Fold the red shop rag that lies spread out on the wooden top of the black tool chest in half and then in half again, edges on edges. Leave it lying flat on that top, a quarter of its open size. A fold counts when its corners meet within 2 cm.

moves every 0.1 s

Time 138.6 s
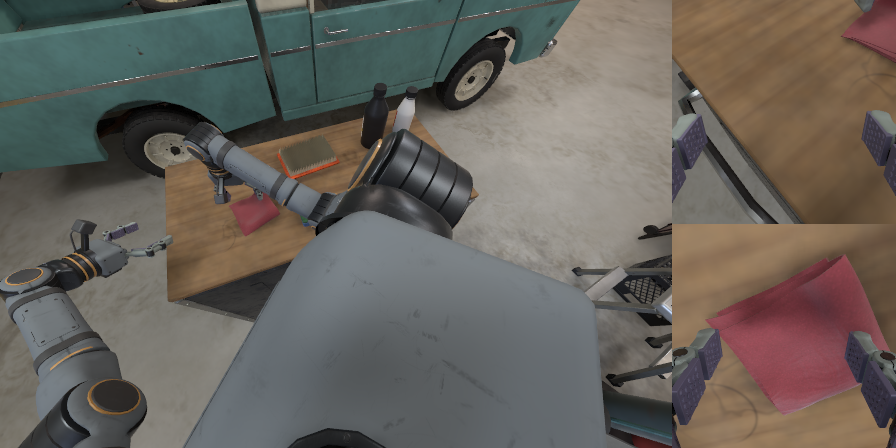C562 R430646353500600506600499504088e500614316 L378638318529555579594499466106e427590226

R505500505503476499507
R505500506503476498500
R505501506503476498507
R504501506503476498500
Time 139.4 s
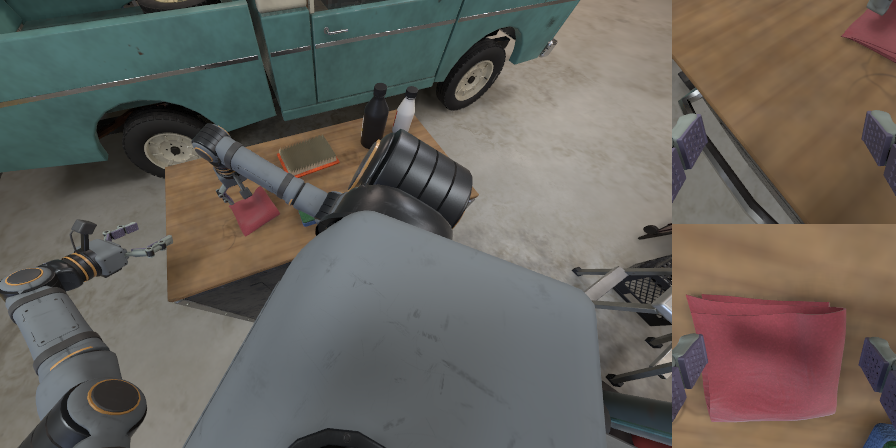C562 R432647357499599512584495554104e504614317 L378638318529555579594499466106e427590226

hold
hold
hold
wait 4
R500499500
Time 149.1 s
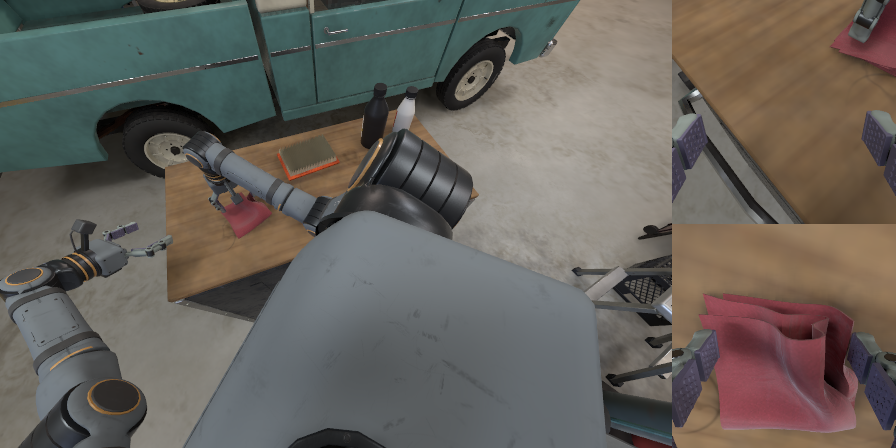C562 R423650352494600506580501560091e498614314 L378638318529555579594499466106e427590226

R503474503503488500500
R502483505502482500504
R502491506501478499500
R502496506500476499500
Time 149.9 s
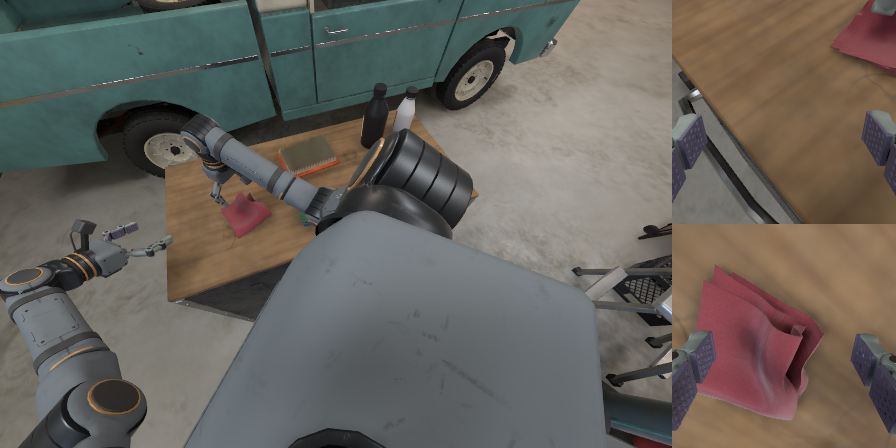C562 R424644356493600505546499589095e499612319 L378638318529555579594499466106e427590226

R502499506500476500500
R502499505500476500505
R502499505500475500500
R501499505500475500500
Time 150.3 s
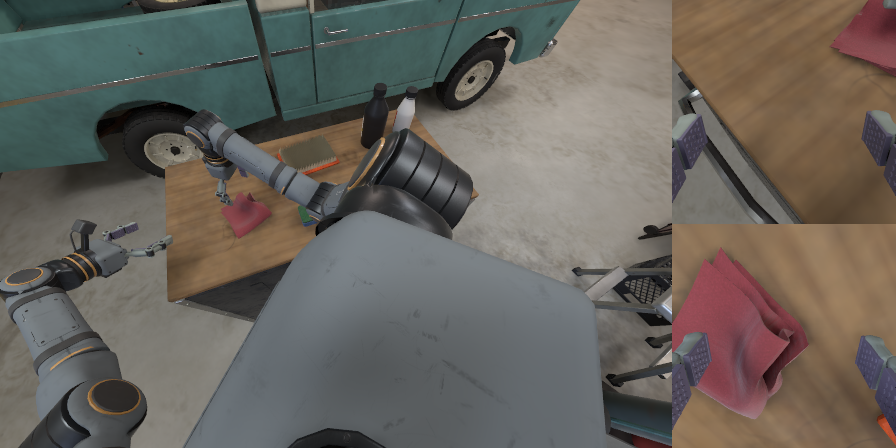C562 R425644358492600503521499598100e499610321 L378638318529555579594499466106e427590226

R502499506500476500500
R502499506499476501500
R502499506499476501500
R502500505499476502503
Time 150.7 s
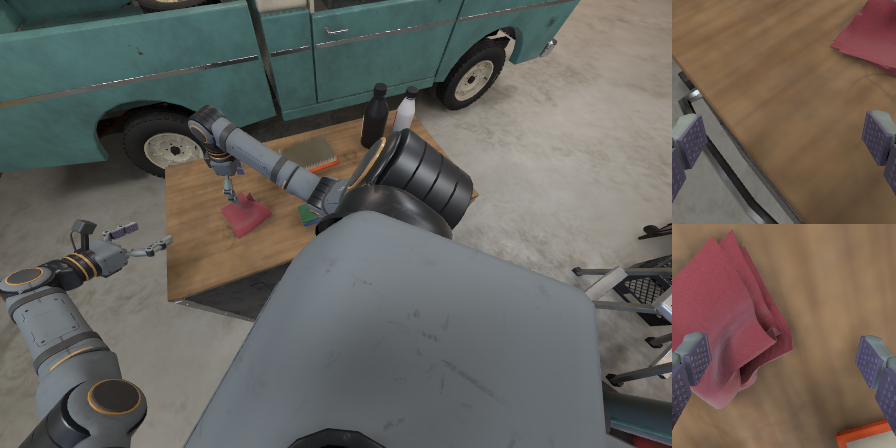C562 R425644360491600499493500600100e500609324 L378638318529555579594499466106e427590226

R502500505499476503500
R502500505499476503500
R503500505498476504500
R503500505498476504500
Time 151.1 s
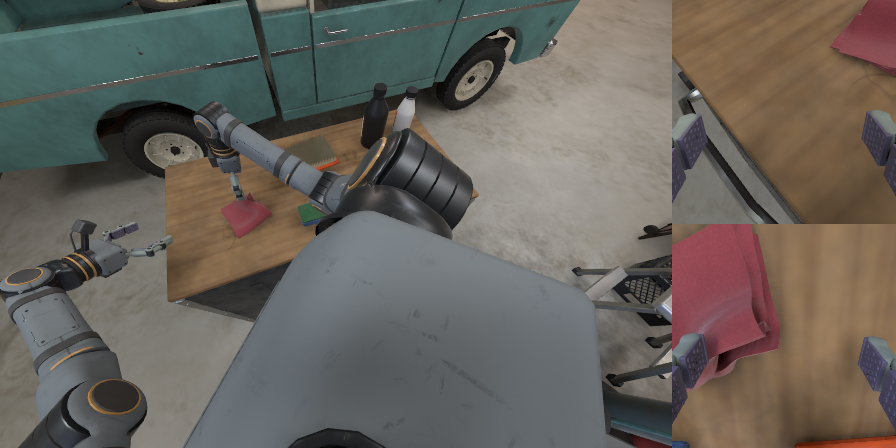C562 R425644363489599495466501594103e501608327 L378638318529555579594499466106e427590226

R503500505497476505500
R503501505497476506500
R503501505497477506500
R503502505496477507500
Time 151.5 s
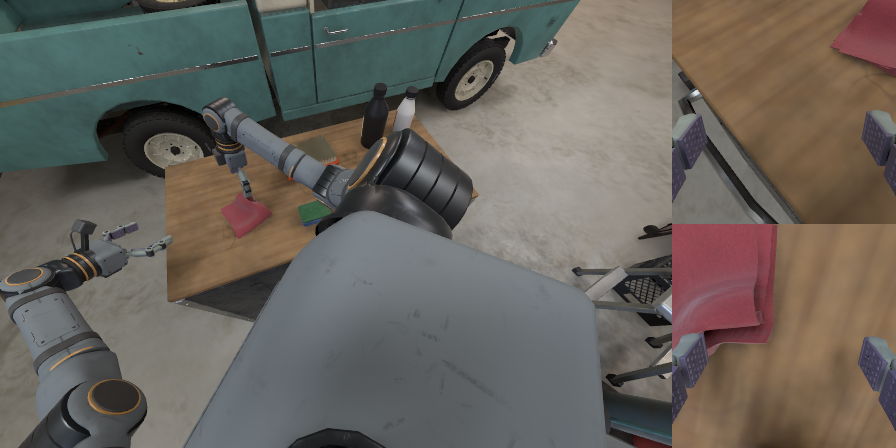C562 R426645365485598488442502582103e503606330 L378638318529555579594499466106e427590226

R503501505496477507500
R503502504495477508500
R503502504495477508500
R503502504495478508500
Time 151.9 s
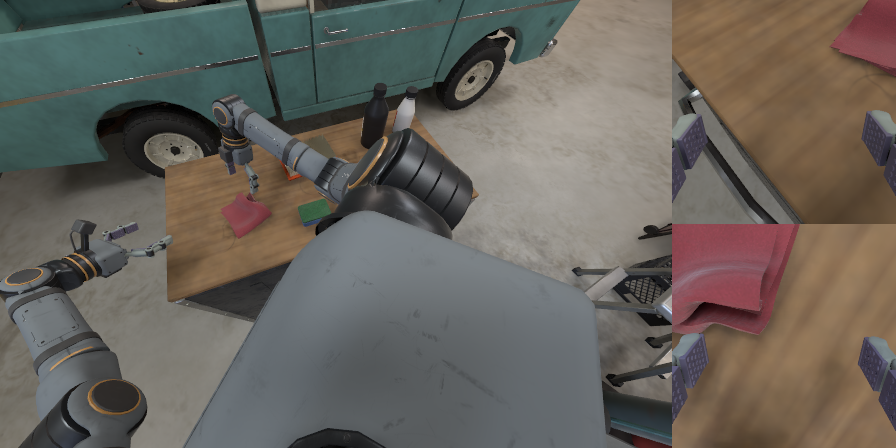C562 R427646366482596479425500566103e504603333 L378638318529555579594499466106e427590226

R503502504495478508500
R503501504495478508500
R503502504494478508500
R503502504494477508500
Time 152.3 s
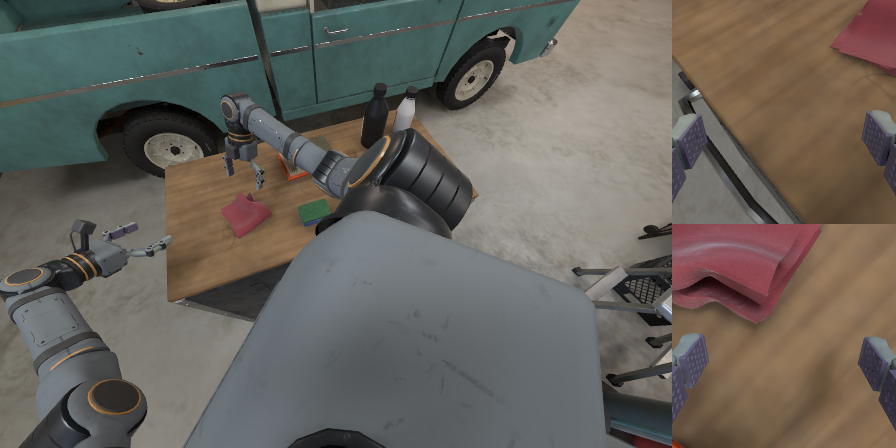C562 R427647368480592467410496543103e502601336 L378638318529555579594499466106e427590226

R504502504494477508500
R504502504495477508500
R504502504495478508500
R504501503495479508500
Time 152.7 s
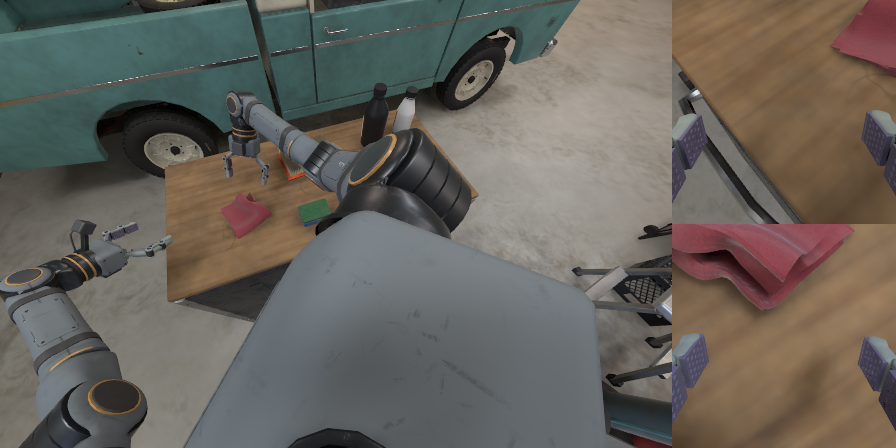C562 R428648370482589458403490522103e498596338 L378638318529555579594499466106e427590226

R503501502496481507500
R503500502497484506500
R502500501498489504500
hold
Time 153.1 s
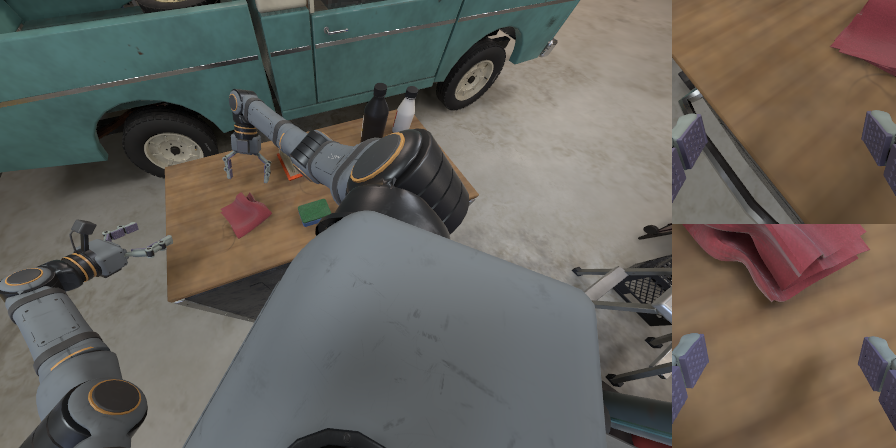C562 R429649372485585449401483501103e492591339 L378638318529555579594499466106e427590226

hold
R502498498
hold
hold
R500497496504498499500
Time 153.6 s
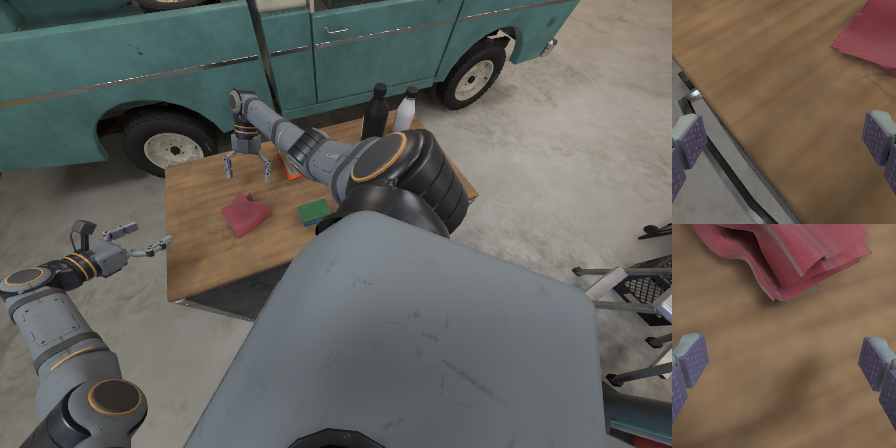C562 R429649372485584448402482499104e491590340 L378638318529555579594499466106e427590226

R499495493507495499496
R497493490512492498500
R496492489515491497492
R495491488517489496500
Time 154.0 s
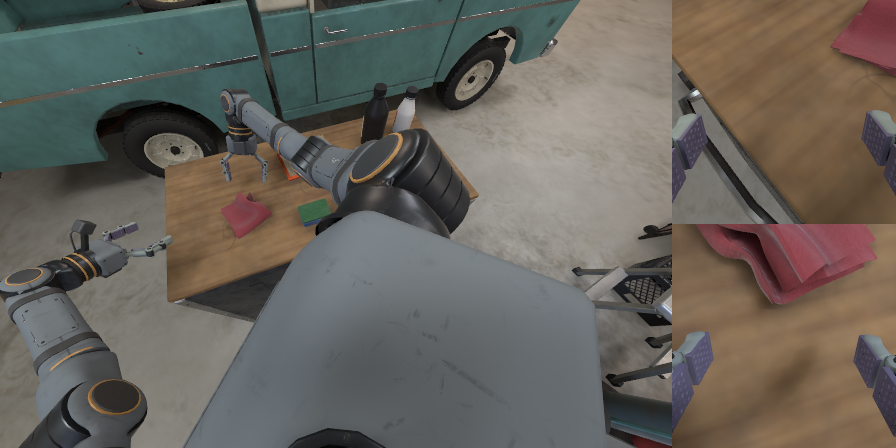C562 R428648370490590457402485490096e492594337 L378638318529555579594499466106e427590226

R494491487518488496496
R493490487519487496500
R494491486519487497494
R494491485519486498500
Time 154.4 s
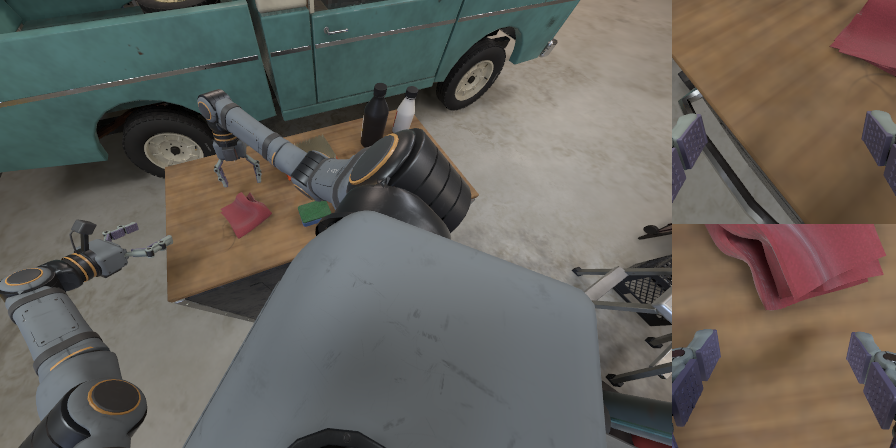C562 R426646367498596473403492476090e492599332 L378638318529555579594499466106e427590226

R495493483518485498491
R495494480517484500500
R496496477515483501489
R497498475514481502500
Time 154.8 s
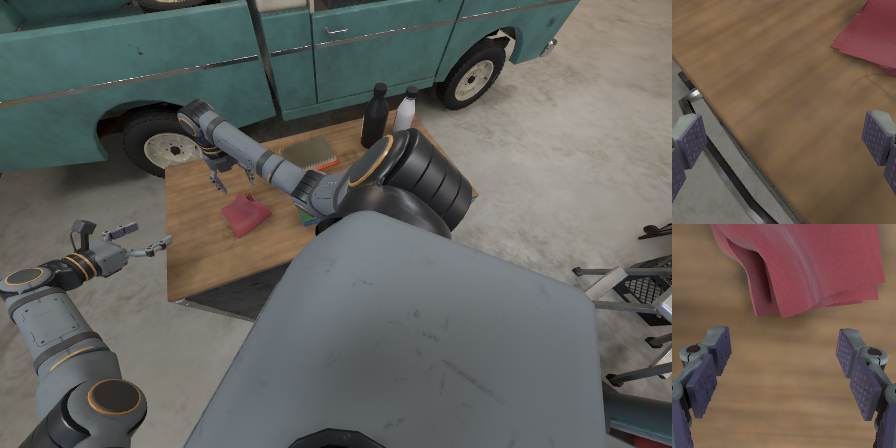C562 R424644362502600494409500459077e492606324 L378638318529555579594499466106e427590226

R497500475512482501496
R497506480511486497500
R498513486509491492500
R498517492507495489500
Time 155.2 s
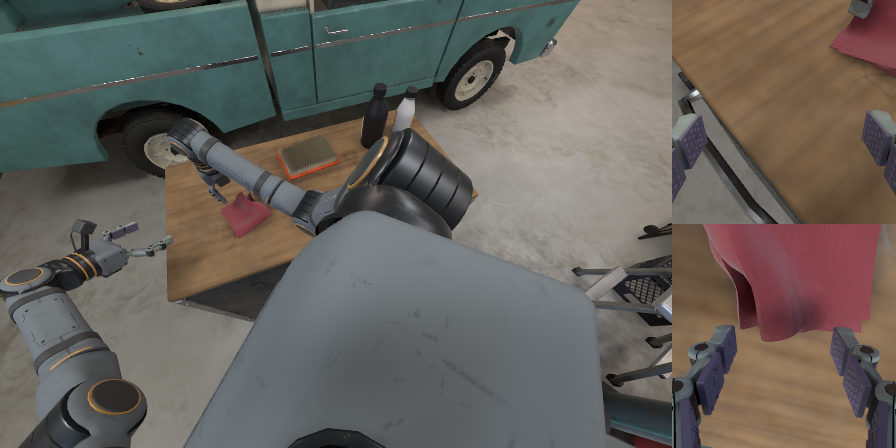C562 R423645355504600509418508443069e491611314 L378638318529555579594499466106e427590226

R498516496505498490500
R499510498504499493500
hold
R501500498501500499500
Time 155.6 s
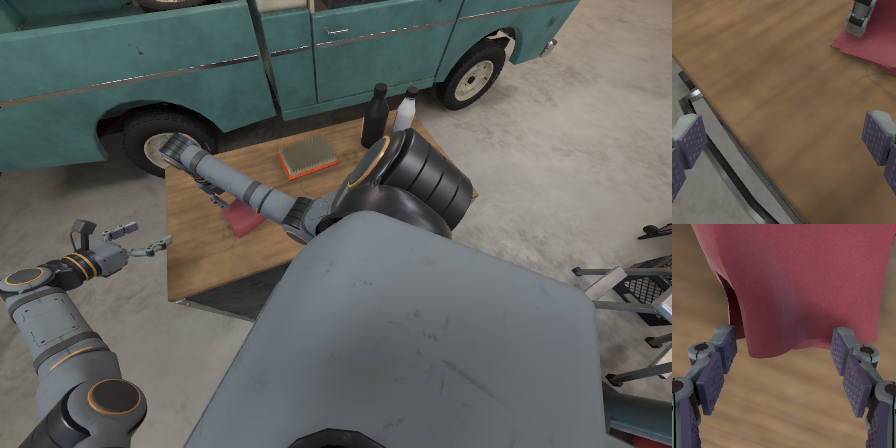C562 R423650354513598514421518442069e487610310 L378638318529555579594499466106e428590226

hold
hold
R501499499
R501501499500500500503
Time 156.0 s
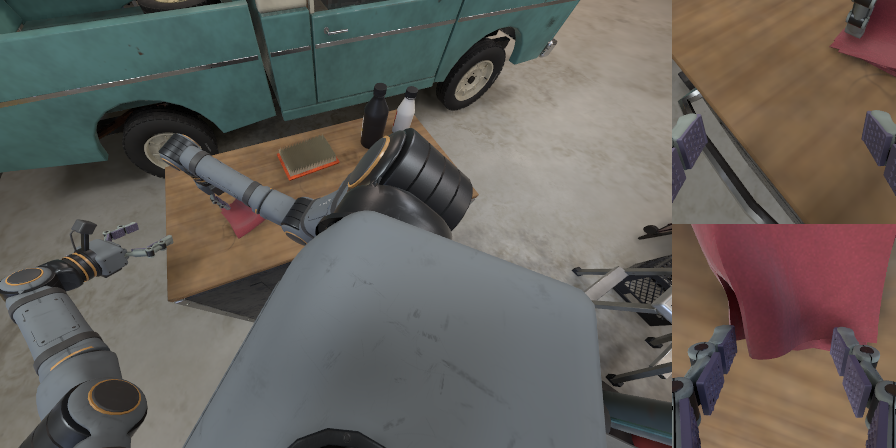C562 R422650354513598514421519442069e487610310 L378638318529555579594499466106e427590226

R502504500498501500500
R502506500
R502506500
R501505499
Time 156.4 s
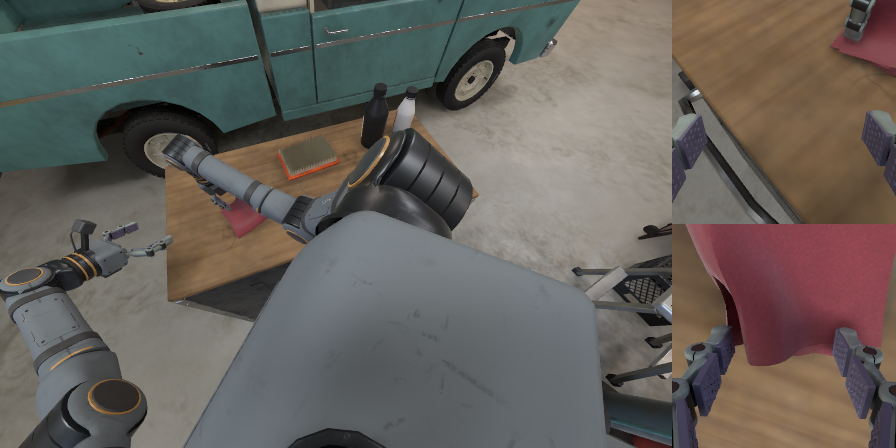C562 R423652354513598512420518442072e487610311 L378638318529555579594499466106e427590226

R501504498
R500503498500499500495
R500501498
R499499497500499499491
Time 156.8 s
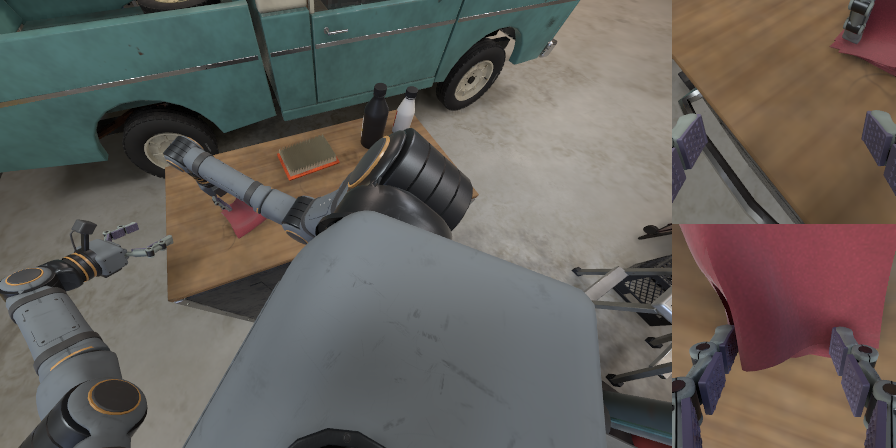C562 R422653354513598512421518442066e487610311 L378638318529555579594499466106e427590227

R499499497501499499500
R499500498501499498500
hold
hold
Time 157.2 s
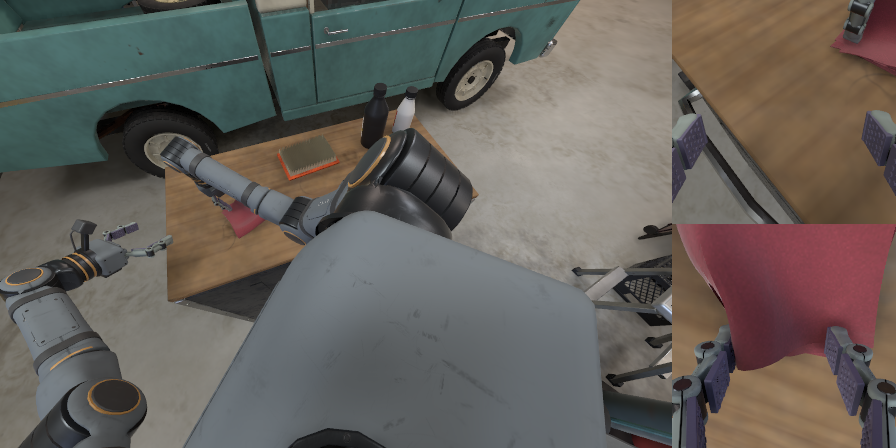C562 R422653354514598513421519441063e486610310 L378638318529555579594499466106e427590226

hold
hold
R499500498
R498500497500500501504
R496501496499500502500
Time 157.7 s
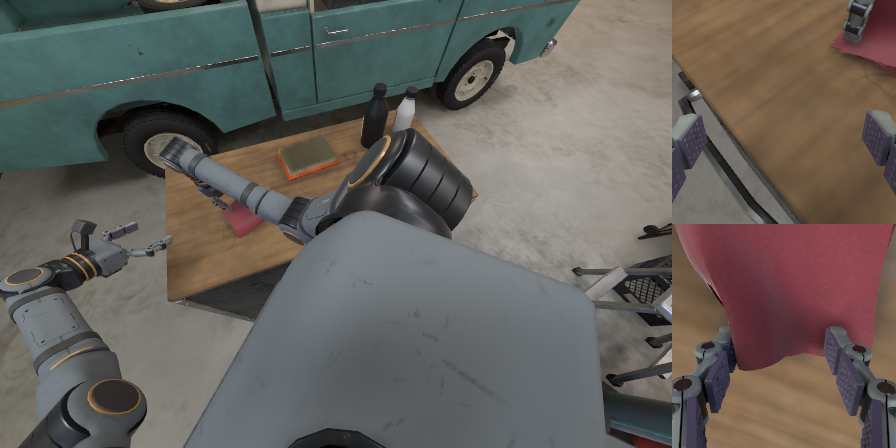C562 R421653354514598513421519441063e485610310 L378638318529555579594499466106e427590226

R494501495498501503508
R493502494498501503500
R494501495498501504500
R496501496
